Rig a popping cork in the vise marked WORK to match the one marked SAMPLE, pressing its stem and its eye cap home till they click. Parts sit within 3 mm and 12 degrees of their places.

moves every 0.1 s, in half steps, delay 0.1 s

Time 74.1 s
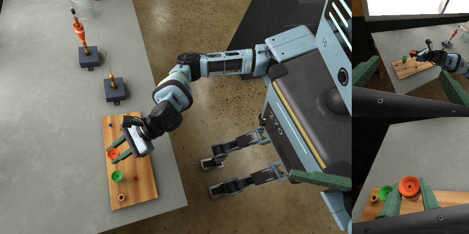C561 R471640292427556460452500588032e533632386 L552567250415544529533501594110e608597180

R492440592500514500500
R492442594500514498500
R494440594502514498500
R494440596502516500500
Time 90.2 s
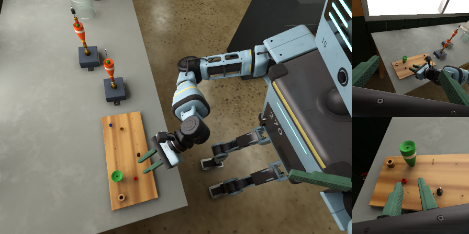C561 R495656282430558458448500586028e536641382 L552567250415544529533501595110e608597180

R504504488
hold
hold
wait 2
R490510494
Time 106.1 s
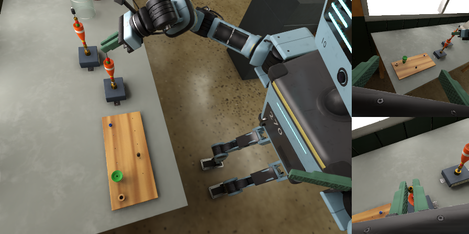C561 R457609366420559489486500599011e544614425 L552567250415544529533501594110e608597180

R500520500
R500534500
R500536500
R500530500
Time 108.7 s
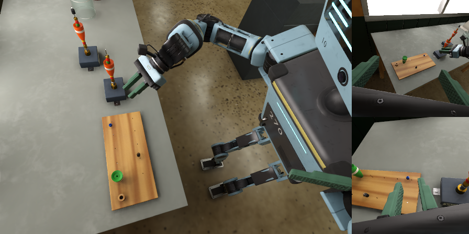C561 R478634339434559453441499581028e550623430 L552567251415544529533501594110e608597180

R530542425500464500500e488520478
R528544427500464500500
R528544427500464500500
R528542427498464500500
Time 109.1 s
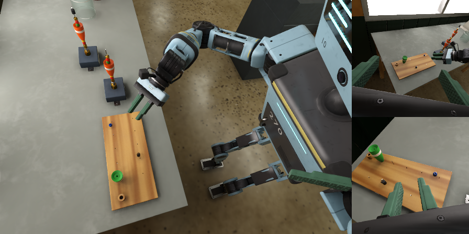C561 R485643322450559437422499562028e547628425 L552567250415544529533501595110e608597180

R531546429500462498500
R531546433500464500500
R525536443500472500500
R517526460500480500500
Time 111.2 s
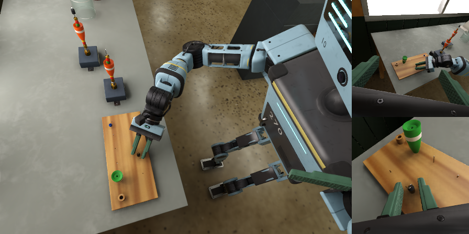C561 R490663295474560424405500532021e540639405 L552567251415544529533501594110e608597180

hold
R500498500
R500482500e496486504
R498464502500502500500
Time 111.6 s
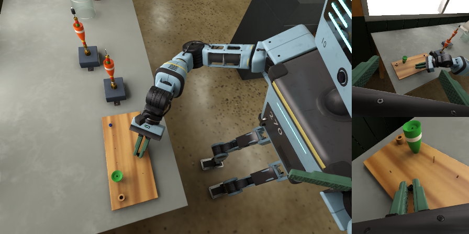C561 R490662295474560424405500532011e540639405 L552567251415544529533501594110e608597180

R490450522500510500500
R483442544500518500500
R477438564500528500500
R472440577500534500500
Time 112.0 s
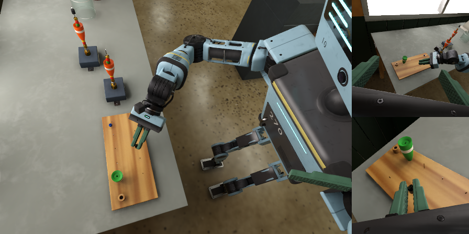C561 R487649304464559428410500544011e540633411 L552567250415544529533501594110e608597180

R472444583500536500500
R472446583500536500500
R472444583500536500500e515466540
R474442583500536500500
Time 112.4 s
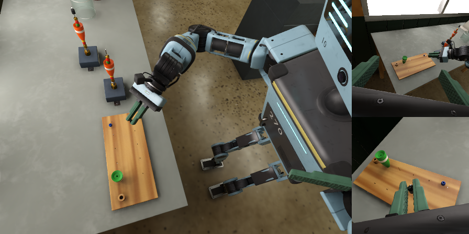C561 R481637322446559440426500567011e544627420 L552567251415544529533501594110e608597180

R474442583500536500500
R472444583500536500500
R470442583502536500500
R472442583502536500500
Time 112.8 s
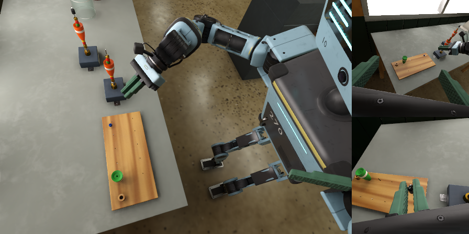C561 R475624340432559457446500584011e546620426 L552567251415544529533501594110e608597180

R472442585500536500500
R474444585500536500500e506468514
R474444585500536500500
R476448579500534500500
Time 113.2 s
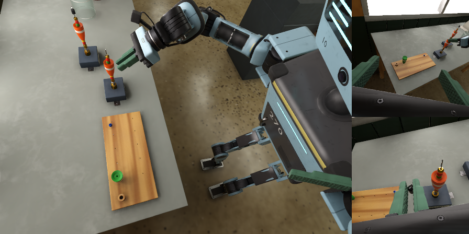C561 R469613356424559474468500595011e548616429 L552567251415544529533501594110e608597180

R481460562500526500500
R489472544502518500500
R494486522502510500500
R498496506500504500500
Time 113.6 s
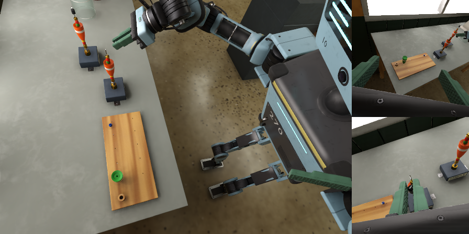C561 R466605368420559488485500599011e548611430 L552567251415544529533501594110e608597180

hold
hold
hold
R488500496
R474500493
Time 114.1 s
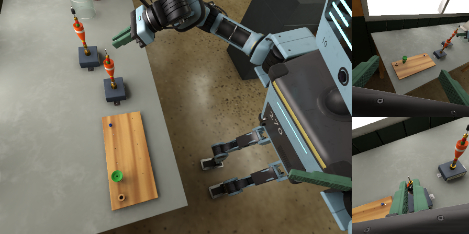C561 R465605368420559488485500599011e547611429 L552567251415544529533501594110e608597180

R468500491
R468500491
R476502494
R484504496
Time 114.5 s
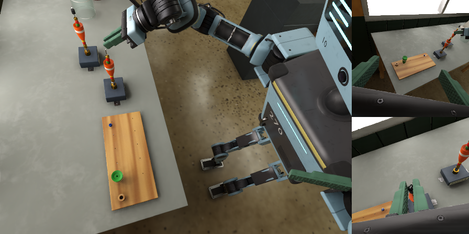C561 R459605366421560488485500599011e544611425 L552567250415544529533501595110e608597180

R492506498
R496508498
R498512500
R500512500
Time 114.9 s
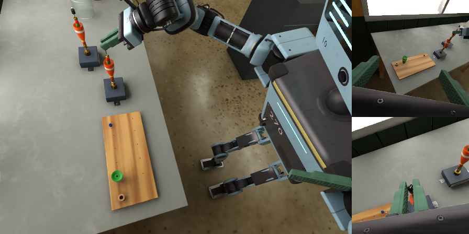C561 R457607366420559488485500599011e544612424 L552567250415544529533501594110e608597180

R500508500
hold
hold
hold
R500506500
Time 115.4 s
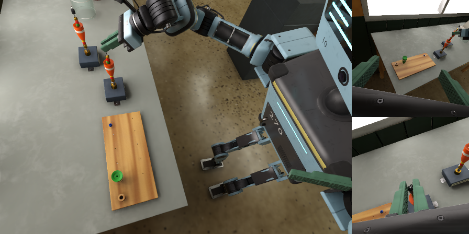C561 R457608366420559488485500599011e544613425 L552567250415544529533501594110e608597180

R502514500
R500518500
R500520502
R500522502
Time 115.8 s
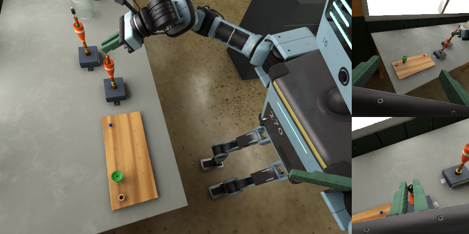C561 R457609366419558488485500599011e545614425 L552567250415544529533501594110e608597180

hold
hold
R500514500
R500508500
R500504500
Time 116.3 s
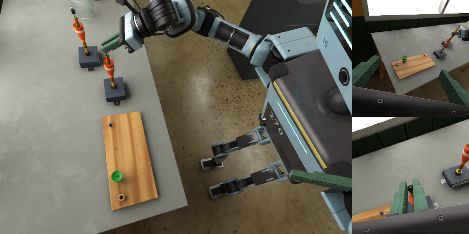C561 R457609366419557488485500599011e545614426 L552567250415544529533501594110e608597180

R500502500
R500500502
hold
hold
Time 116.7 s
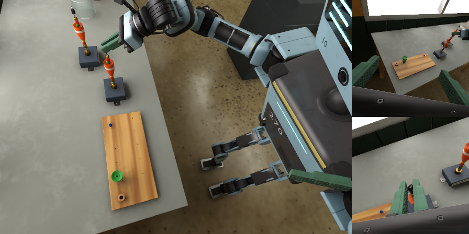C561 R457609366420559488485500599011e544613425 L552567250415544529533501594110e608597180

hold
R500498500
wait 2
R500500500500500500519
R504500500500500500522
R520500504
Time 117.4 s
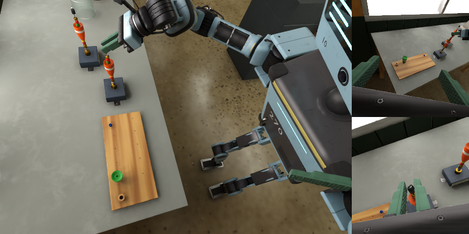C561 R457609366420559488485500599022e544613425 L552567251415544529533501594110e608596180

R542498507500500500508
R568496511e531492539
R590494512500500500505e541488549
R598492514
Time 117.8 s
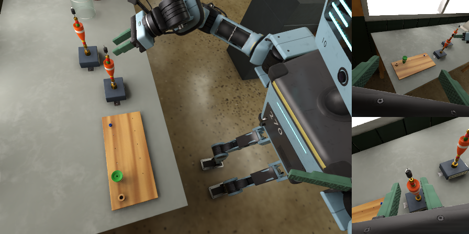C561 R468609368420559488485500599042e548613430 L552567250415544529533501594110e608597180

R592492512
R572494511
R550498507
R526500503
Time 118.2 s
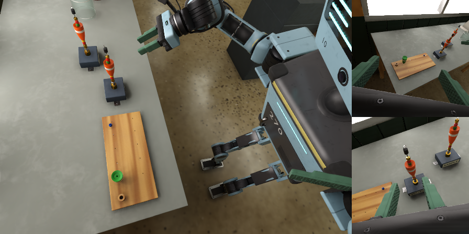C561 R486607370420559488485500599042e557611439 L552567251415544529533501594110e608597180

R508500500500500498505
hold
hold
R498500500502500500497
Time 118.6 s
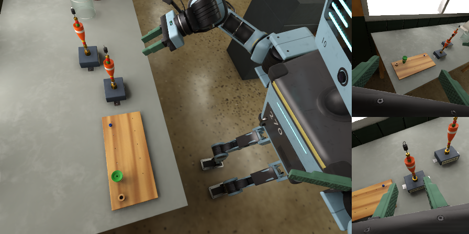C561 R488607370421560488485500599047e558610440 L552567250415544529533501594110e608597180

hold
R500500500500500500500
hold
hold
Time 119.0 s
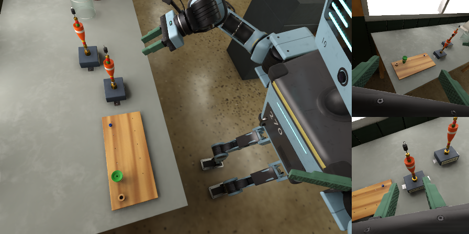C561 R488607371421560489486500599044e558610440 L552567250415544529533501594110e608597180

hold
hold
hold
hold
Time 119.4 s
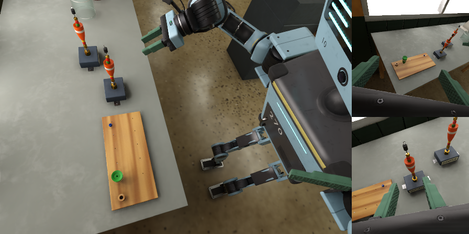C561 R488607371421560488485500599044e558610440 L552567250415544529533501594110e608597180

hold
hold
hold
hold
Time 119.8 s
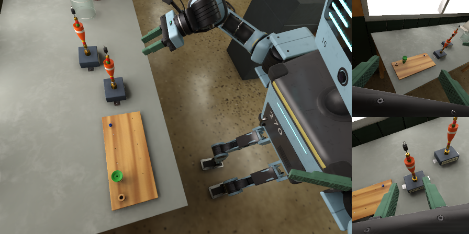C561 R488607371421560488485500599044e558610440 L552567250415544529533501594110e608597180

done
